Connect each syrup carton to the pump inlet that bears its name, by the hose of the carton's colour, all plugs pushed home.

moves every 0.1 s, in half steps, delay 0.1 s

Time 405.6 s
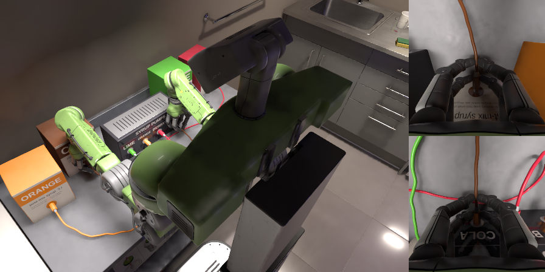C546 R478741490502600498431500427002t519490647i518508647m482513645r482486645e528695437 L395741429505600496430500429002t519508648i518490647m482486646r482513646e446686377

hold
R490496507
R491496505t500530482i500461473
R496498501t500522487i500470481m500473486r500527486
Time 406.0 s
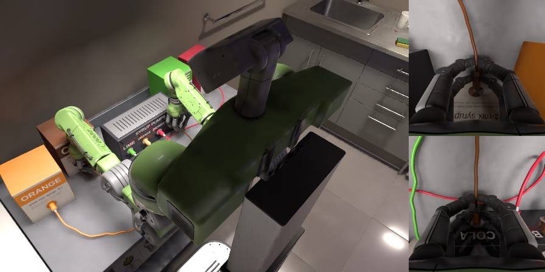C546 R478741490502600498432500427002t519490647i518508647m482513645r482486645e528695437 L395741429505600496430500429002t519508648i518490647m482486646r482513646e446686377

R500498500500500500500t500505495i500492494m500491496r500510496
R501498499t500491499i500511499m500507501r500495501
Rt500488499i500515500m500510501r500492501
R500498497t499487501i500516501m500510502r500492501
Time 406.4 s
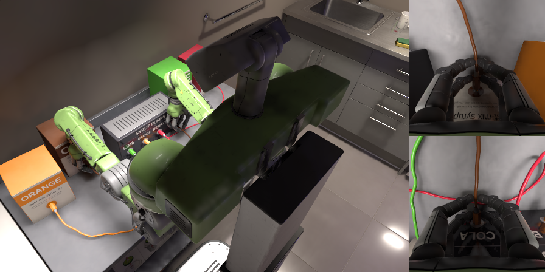C546 R478741490502600498432500427010t519486646i518511645m482516645r482483646e528695436 L395741429505600496430501429002t519508648i518490647m482486646r482513646e446686377

Rt500495501i500508501m500505501
Ri500502500r500499500
Ri500499500
R503492497t500501500m500499500
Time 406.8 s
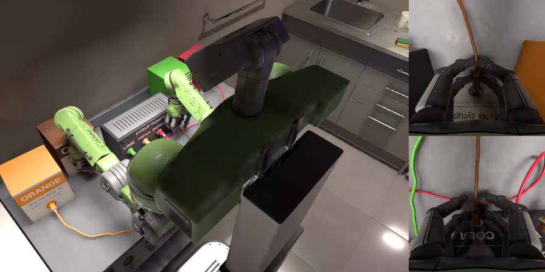C546 R478741489502600498432500427029t519477647i518523646m482522647r482477647e529695436 L395741429505600496430501429002t519508648i518490647m482486646r482513646e446686377

R504482496
R509470489
R511460482501498501500
R501450472507496507500
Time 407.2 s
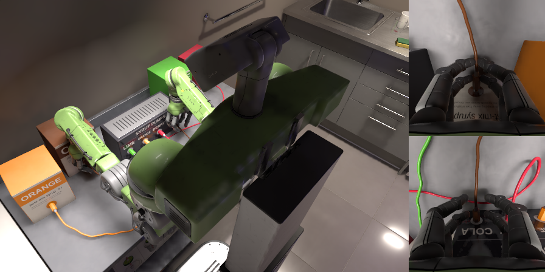C546 R480735487502600499432500427028t519478647i518522646m482522647r482478646e530692434 L395741429505600496430501429002t519508648i518490647m482486646r482513646e446686377

R489442461509496513500
R470436454513496520500
R452434449518494525500
R442436453518490525500
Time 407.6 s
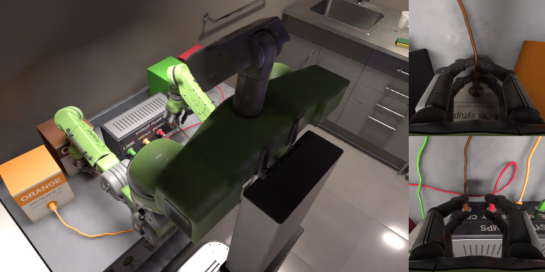C546 R475724480490599508434499425028t519478647i518522646m482522647r482478646e533692428 L395741429505600496430500429002t519508648i518490647m482486646r482513646e446686377

R436442461516488523500
R426450473512484522500
R417458487509480519500
R410462497508476517500
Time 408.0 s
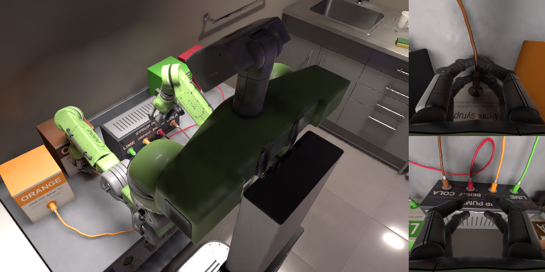C546 R456711473471594517444498417028t519478647i518522646m482522647r482478646e529694427 L395741429505600496430500429002t519508648i518490647m482486646r482513646e446686377

R405466501508476517500
R404468502508476517500
R405468504508474517500
R407468502507474516500
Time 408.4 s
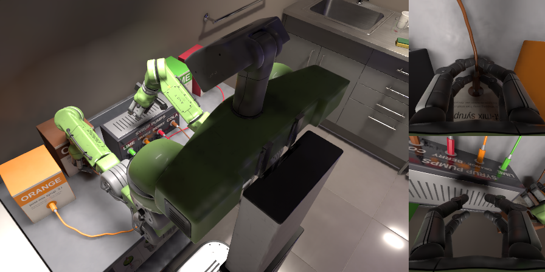C546 R438704473459590516458497409028t519478647i518522646m482522647r482478646e520692430 L395741429505600496430500429002t519508648i518490647m482486646r482513646e446686377

R407468502507474516500
R405468504508476517500
R405470501508476517500
R404476497507480513500
